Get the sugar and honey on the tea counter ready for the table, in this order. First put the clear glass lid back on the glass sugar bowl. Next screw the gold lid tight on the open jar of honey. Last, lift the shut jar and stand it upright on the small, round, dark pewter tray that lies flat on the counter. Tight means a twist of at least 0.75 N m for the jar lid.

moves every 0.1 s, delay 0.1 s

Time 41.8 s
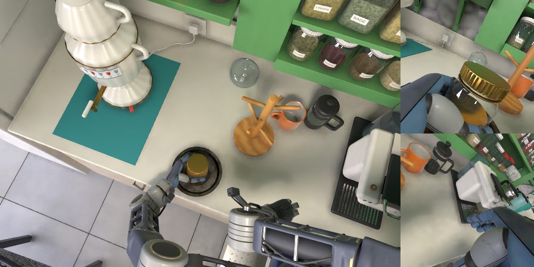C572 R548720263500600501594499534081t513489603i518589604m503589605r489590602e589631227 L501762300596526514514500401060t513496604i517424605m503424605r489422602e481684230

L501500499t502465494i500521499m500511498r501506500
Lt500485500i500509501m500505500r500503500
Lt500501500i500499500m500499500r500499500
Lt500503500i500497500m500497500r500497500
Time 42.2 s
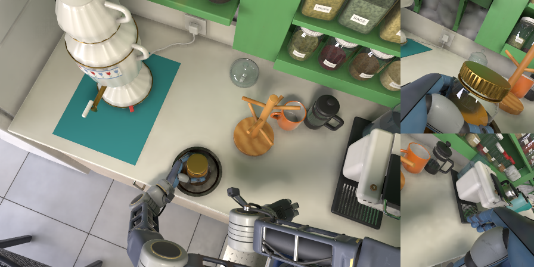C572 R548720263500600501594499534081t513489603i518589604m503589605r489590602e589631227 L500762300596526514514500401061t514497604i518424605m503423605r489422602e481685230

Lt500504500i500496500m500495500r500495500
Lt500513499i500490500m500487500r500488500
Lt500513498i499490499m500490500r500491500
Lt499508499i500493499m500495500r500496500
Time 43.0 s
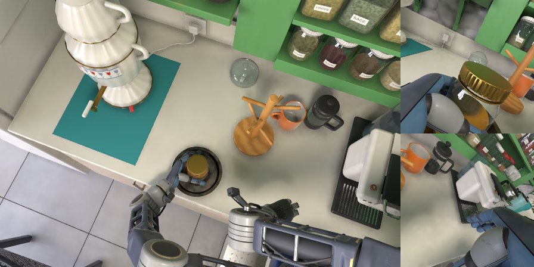C572 R548720263500600501594499534081t513489603i518589604m503589605r489590602e589631227 L501762300596526514514500401081t512510603i518411604m503412605r489411602e481685230

L492497497
L482495496i500501501
L473493495
L466485494
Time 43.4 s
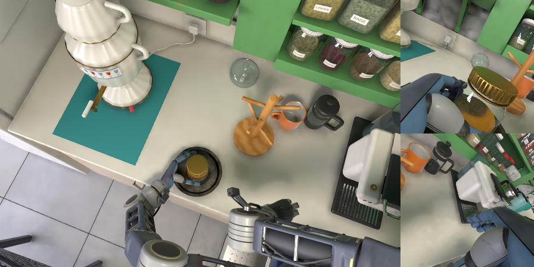C572 R548720263500600501594499534081t513489603i518589604m503589605r489590602e589631227 L495761299596526514514500401081t513510603i518410604m503410605r489410602e481685230

L464476493
L471469494
L482468496
L491474498
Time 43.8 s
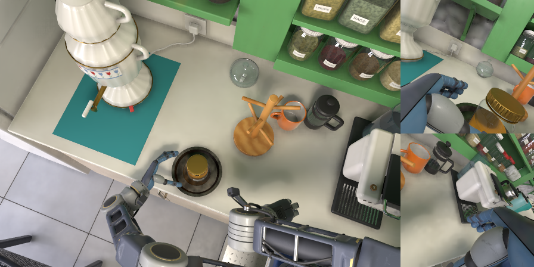C572 R548720263500600501594499534081t513489603i518589604m503589605r489590602e589631227 L482751297596526514514500401081t513510603i518411604m503410605r489410602e481683229

L496482498
L498490498
hold
hold
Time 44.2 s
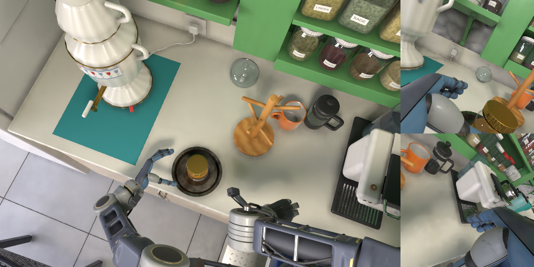C572 R548720263500600501594499534081t513489603i518589604m503589605r489590602e589631227 L479745297596526514514500401081t513510603i518411604m503410605r489410602e482678228

hold
hold
hold
hold
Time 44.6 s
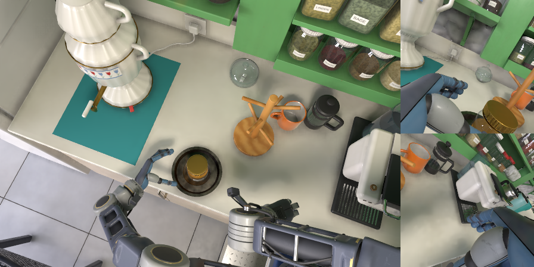C572 R548720263500600501594499534081t513489603i518589604m503589605r489590602e589631227 L479745297596526514514500401081t513510603i518411604m503410605r489410602e482678228

hold
hold
hold
hold
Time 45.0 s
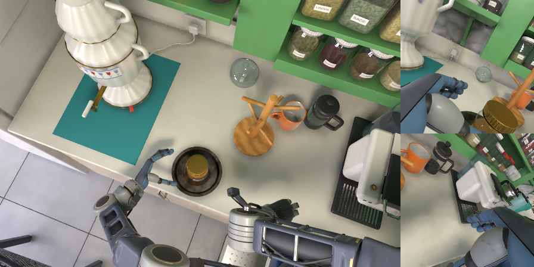C572 R548720263500600501594499534081t513489603i518589604m503589605r489590602e589631227 L479745297596526514514500401081t513510603i518411604m503410605r489410602e482678228

done
